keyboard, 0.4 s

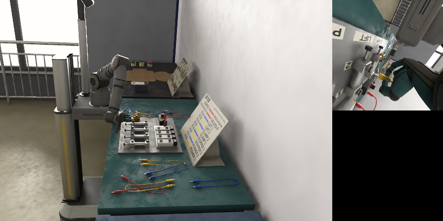R -157 736 1572, 83 40 39, -43 0 90, 2, tips 16 28 90, 18 46 92, 6 38 53. Base. Camera 832, 2 39 92, 100 -6 0

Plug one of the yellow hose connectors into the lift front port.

> x2
